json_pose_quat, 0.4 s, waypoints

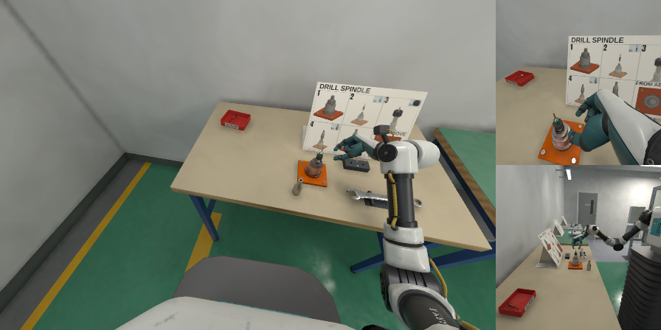R 557 -254 150, 10 61 -79, 99 -16 0, 17, tips 15 24 124, 15 70 126, 6 43 74, -10 40 66, -21 39 60. Base. Camera 74 6 628, 62 9 -78, 14 -99 -1
{"arm": {"position": [0.557, -0.254, 0.150], "rotation": [0.210, -0.721, -0.611, -0.249], "gripper": 0.017, "thumb": [0.015, 0.024, 0.124], "index": [0.015, 0.070, 0.126], "middle": [0.006, 0.043, 0.074], "ring": [-0.010, 0.040, 0.066], "little": [-0.021, 0.039, 0.060]}, "base": [0.000, 0.000, 0.000]}

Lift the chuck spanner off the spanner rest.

{"arm": {"gripper": 0.050, "thumb": [0.015, -0.003, 0.125], "index": [0.015, 0.096, 0.126], "little": [-0.021, 0.039, 0.059]}}
